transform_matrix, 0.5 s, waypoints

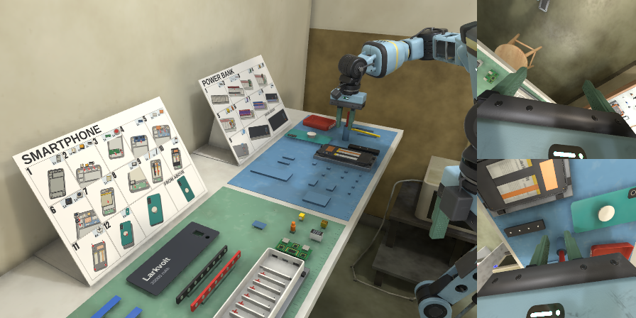R 379 -439 899, 0 0 -100, 93 -36 0, 30. L 290 389 1041, 0 0 -100, -25 97 0, 110. Base. Camera 529 855 1418, 16 -87 -46, -98 -17 0
right matrix: 0.362 0.932 0.002 0.379 0.932 -0.362 0.003 -0.439 0.003 0.001 -1.000 0.899; gripper: 0.030
left matrix: -0.967 -0.255 -0.003 0.290 -0.255 0.967 0.001 0.389 0.003 0.002 -1.000 1.041; gripper: 0.110
base: 0.000 0.000 0.000

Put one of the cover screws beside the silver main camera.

right matrix: 0.359 0.933 0.001 0.363 0.933 -0.359 0.003 -0.484 0.003 0.000 -1.000 0.894
